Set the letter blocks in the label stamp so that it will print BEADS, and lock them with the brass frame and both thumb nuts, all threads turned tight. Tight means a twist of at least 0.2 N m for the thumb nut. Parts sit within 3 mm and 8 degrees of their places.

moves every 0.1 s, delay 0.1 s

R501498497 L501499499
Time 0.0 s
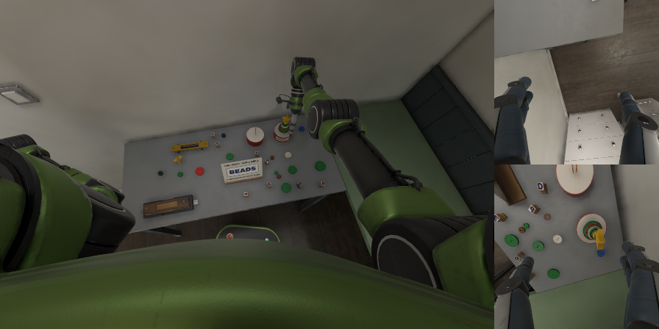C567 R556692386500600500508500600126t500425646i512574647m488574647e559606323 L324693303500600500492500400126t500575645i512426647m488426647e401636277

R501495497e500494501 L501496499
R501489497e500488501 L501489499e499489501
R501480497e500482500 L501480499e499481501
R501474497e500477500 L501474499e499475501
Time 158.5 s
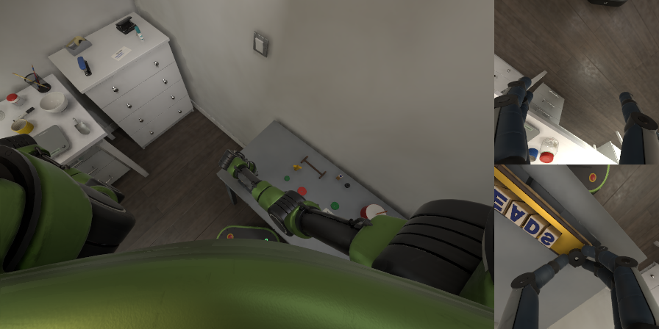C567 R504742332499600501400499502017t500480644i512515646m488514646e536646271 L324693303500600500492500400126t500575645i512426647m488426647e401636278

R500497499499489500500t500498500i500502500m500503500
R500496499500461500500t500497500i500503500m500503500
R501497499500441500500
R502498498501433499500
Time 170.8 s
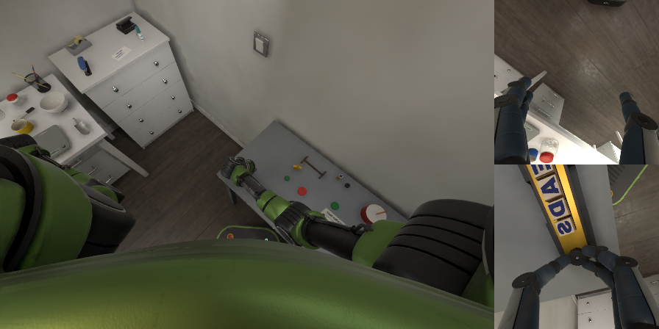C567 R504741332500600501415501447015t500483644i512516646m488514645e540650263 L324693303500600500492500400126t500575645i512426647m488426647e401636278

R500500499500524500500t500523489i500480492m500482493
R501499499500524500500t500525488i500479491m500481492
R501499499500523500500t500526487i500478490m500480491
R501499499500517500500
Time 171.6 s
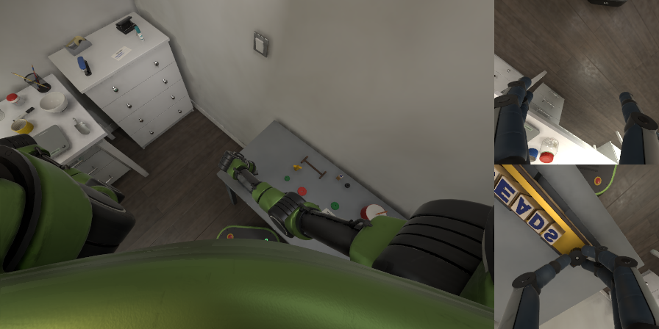C567 R504741332500600501401500484015t500483644i512515646m488513645e536647270 L324693303500600500492500400126t500575645i512426647m488426647e401636278

R500500499500503500500
R500500499500506501500
R500500499500511501500
R500499499500514501500
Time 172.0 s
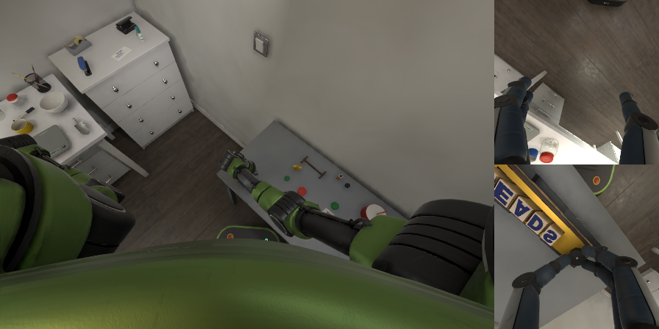C567 R504742332500600500401500488014t500483644i512515646m488513645e536646270 L324693303500600500492500400126t500575645i512426647m488426647e401636278

R500499499500517500500
R500499500500518500500
R500499500500518500500
R500499500500517500500
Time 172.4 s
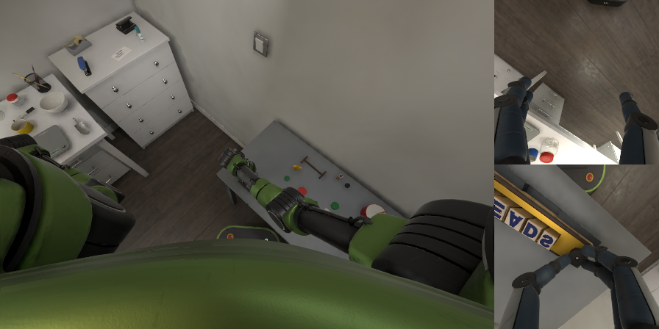C567 R504742332500600500400500505014t500483644i512515646m488513645e534645273 L324693303500600500492500400126t500575645i512426647m488426647e401636278

R500499500500513500500
hold
hold
hold
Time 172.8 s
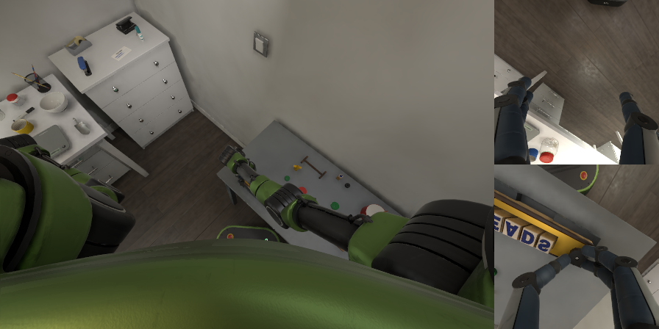C567 R504742332500600500402500518014t500483644i512515646m488513645e533644275 L324693303500600500492500400126t500575645i512426647m488426647e401636278

hold
R500499499501500501500t500520491i500483493m500485494
R500499499501495501500t500507497i500494498m500495498
R500498500501477500500t500499500i500501500m500501500
R500497499501457500500t500498500i500502500m500502500
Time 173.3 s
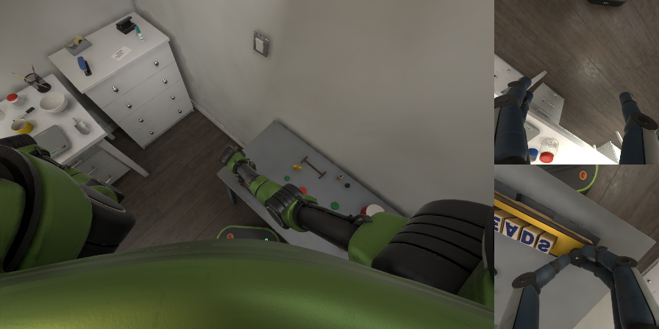C567 R504741332499600501401499517015t500482644i512515646m488513645e534644275 L324693303500600500492500400126t500575645i512426647m488426647e401636278

R500498499501442500500t500498500i500503500m500503500
R501500499501438499500t500499501i500500501m500501501
R502500499501454499500t500504499i500496499m500498500
Rt500508498i500493498m500494499
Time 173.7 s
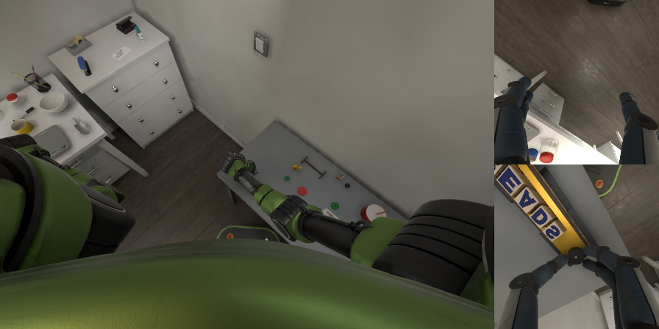C567 R503741332499600500406499465022t500478645i512518646m488516646e539649266 L324693303500600500492500400126t500575645i512426647m488426647e401636278

R502500499501491500500t500509497i500493497m500494498
R501500499501499500500t500506498i500493498
Rt500507498i500492498m500494498
Rt500508498i500491498m500493498
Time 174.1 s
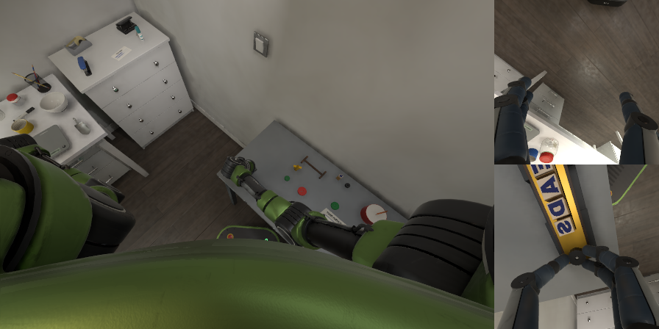C567 R503741332499600501416500445017t500481644i512517646m488514646e541650263 L324693303500600500492500400126t500575645i512426647m488426647e401636278

Rt500509497i500490497m500492497
Rt500510497
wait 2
R501500499500503500500t500517493i500484494m500487495
R501500499500506500500t500525487i500478490m500480491
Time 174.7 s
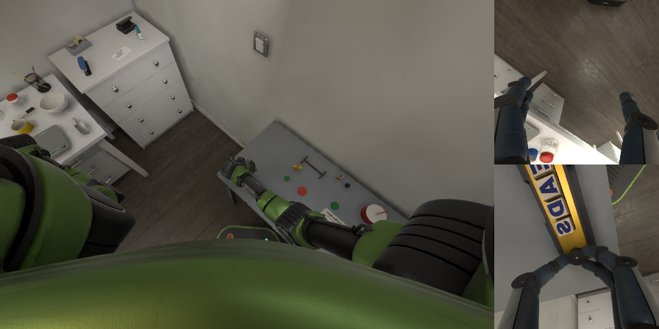C567 R504741332499600501416500446017t500481644i512516646m488514646e541650263 L324693303500600500492500400126t500575645i512426647m488426647e401636278

R501500499500511500500t500526487i500477490m500479491
R501500499500514500500t500526487i500477489m500479490
R501499499500516500500t500523489i500478491m500481492
R501499499500517500500t500521490i500480491m500483492
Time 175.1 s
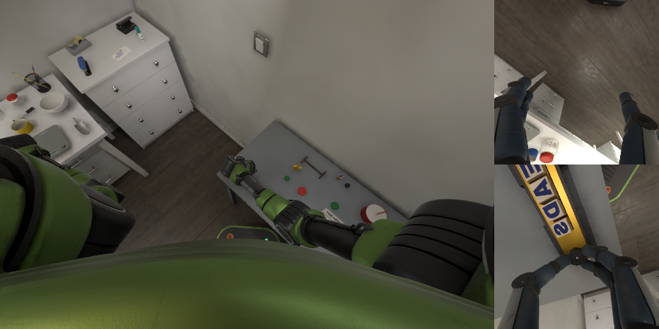C567 R503742332499600501411500455015t500483644i512515646m488513645e540649264 L324693303500600500492500400126t500575645i512426647m488426647e401636278

R501499499500518500500t500524488i500478490m500481491
R501499499500517500500t500526488i500477490m500480491
R501499499500513500500
hold
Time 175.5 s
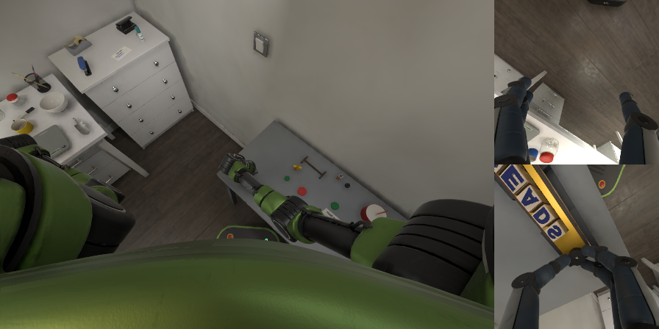C567 R504742332499600501404500472014t500483644i512515646m488512645e538648267 L324693303500600500492500400126t500575645i512426647m488426647e401636278

hold
hold
hold
R501499499500503499500
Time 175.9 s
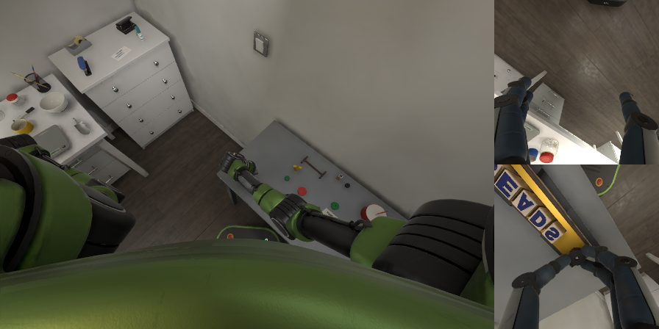C567 R504742332499600501402500478014t500483644i512515646m488512645e537647268 L324693303500600500492500400126t500575645i512426647m488426647e401636278

R501499499500507499500
R501499499500511500500
R501499499500513500500
R501499499500510500500
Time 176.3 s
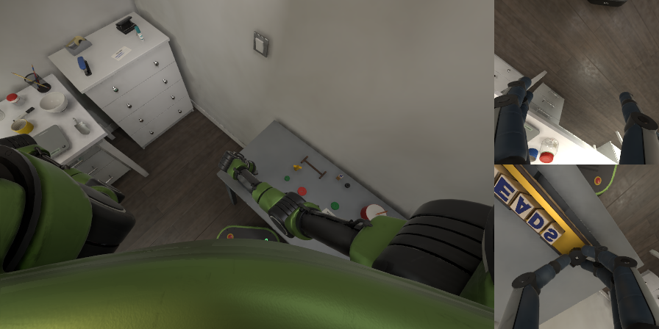C567 R504742332500600501401500485014t500483644i512515646m488512645e536647269 L324693303500600500492500400126t500575645i512426647m488426647e401636278

hold
hold
hold
hold
Rt500513495i500488496m500490496
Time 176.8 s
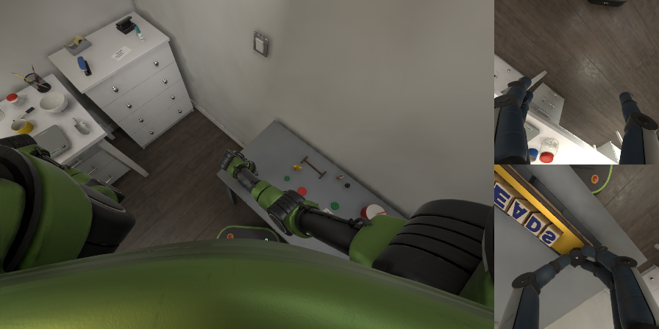C567 R504742332500600501400500491014t500482644i512515646m488512645e535646271 L324693303500600500492500400126t500575645i512426647m488426647e401636278

Rt500499500i500499500m500499500
Rt500499500i500501500m500501500
Rt500498500i500503500m500502500
Rt500498500i500504500m500503500
R501500499
hold
Rt500501500
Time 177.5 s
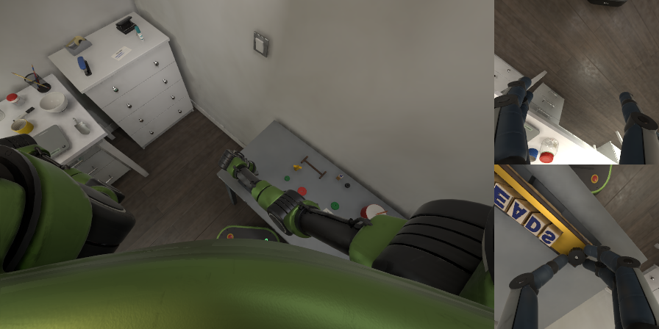C567 R504742332500600501400500492022t500479644i512520646m488516646e535646271 L324693303500600500492500400126t500575645i512426647m488426647e401636278

R500495498t500501500i500502500m500504500
R500487498
R507476498t500494501i500506500m500509500
R518464498t500493501i500506500
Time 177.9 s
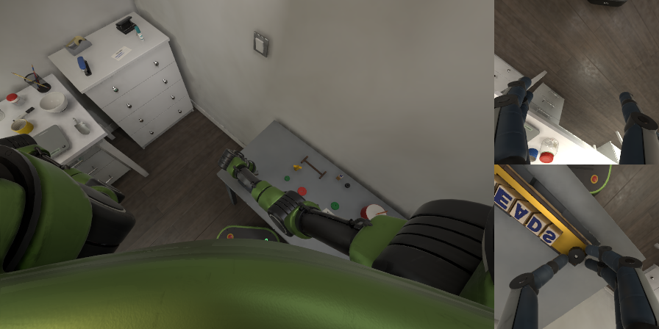C567 R504739332500600501400500492025t500479644i512521646m488520646e536646270 L324693303500600500492500400126t500575645i512426647m488426647e401636278

R536464496
R555475495
R571489493500499500500
R580499493
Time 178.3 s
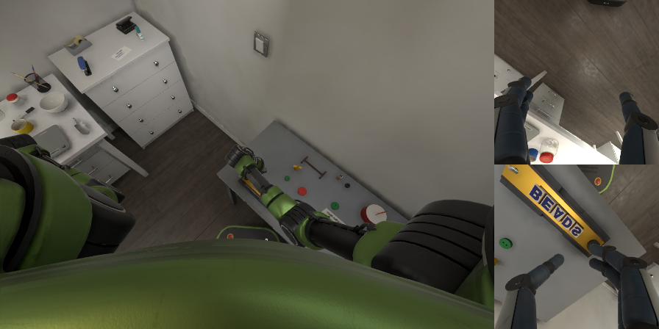C567 R515730332500600501400500492037t500472645i512527647m488526646e544651263 L324693303500600500492500400126t500575645i512426647m488426647e401636278

R583504492
R583506492500499499500
R583507492500498499500
R583508492
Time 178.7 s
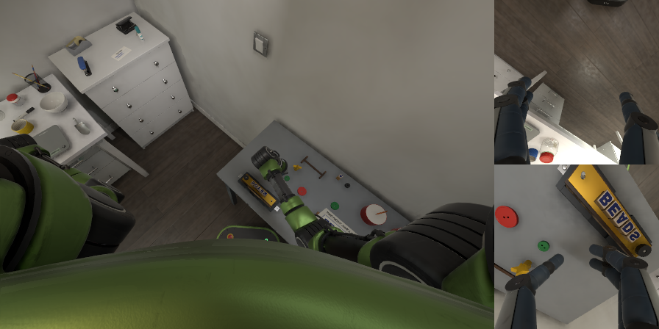C567 R541731330499600500400499490037t500472645i512527647m488526646e555654251 L324693303500600500492500400126t500575645i512426647m488426647e400636278

R583508492500498499500
R583508492500498499500
R583507492
R583508492501498499500
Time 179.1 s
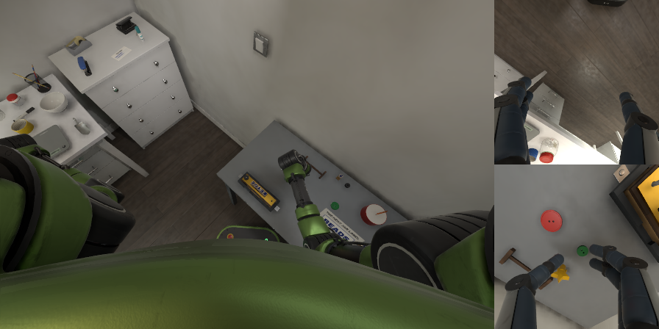C567 R567734327499600500401499488037t500472645i512527647m488526646e560655243 L324693303500600500492500400126t500575645i512426647m488426647e400636278

R583507492501498499500
R583508492
R583508492500498499500
R584508492
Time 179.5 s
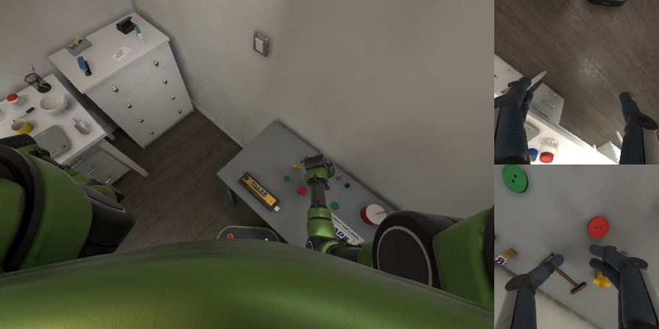C567 R593736325499600500401499486037t500472645i512527647m488526646e560655241 L324693303500600500492500400126t500575645i512426647m488426647e400635278

R584508492
R584508493501499498500
R581512494
R576518495500498499500
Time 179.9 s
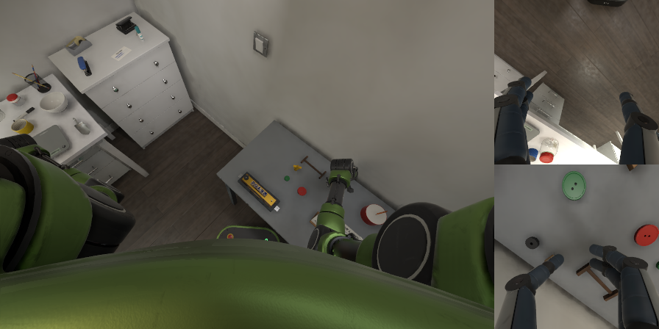C567 R619739323499600500401499485037t500472645i512527647m488526646e563654247 L324693303500600500492500400126t500575645i512426647m488426647e400635278

R563521498
R543522500500499499500
R524518501
R511512501
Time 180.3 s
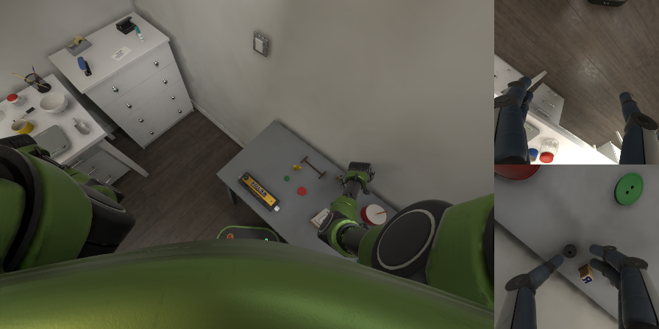C567 R637745322499600500401499483037t500472645i512527647m488526646e572652257 L324693303500600500492500400126t500575645i512426647m488426647e400635278

R505506500
hold
hold
hold
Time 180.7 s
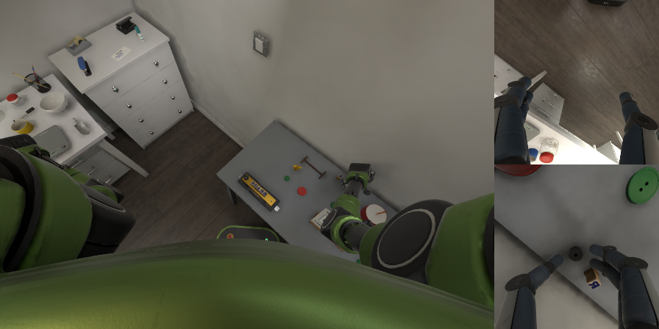C567 R639748323500600500401500483037t500472645i512527647m488526646e575652260 L324693303500600500492500400126t500575645i512426647m488426647e400635278

hold
R502503502500502500500
R502507504500505500500
R503512505500507500500
R502516504501508500500
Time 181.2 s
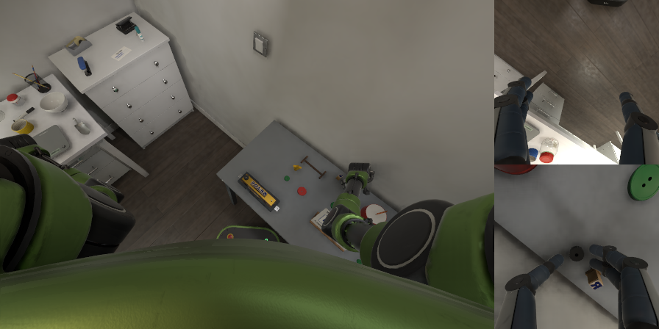C567 R640749323500600500401500486037t500472645i512527647m488526646e576651261 L324693303500600500492500400126t500575645i512426647m488426647e400635278

R502515502
R501511501
hold
R500503499
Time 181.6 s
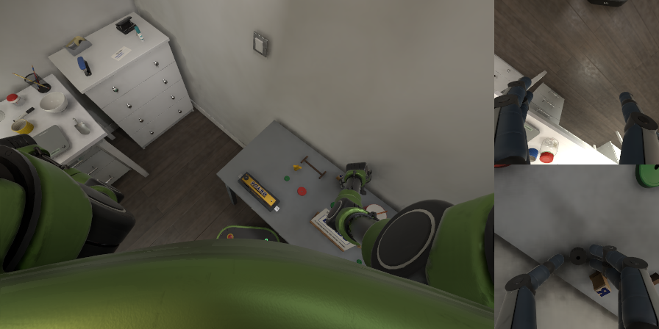C567 R640753324500600500400500492037t500472645i512527647m488526646e579649265 L324693303500600500492500400126t500575645i512426647m488426647e400635278

R500501499
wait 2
Rt500505500i500495500m500496500
hold
Rt500505500
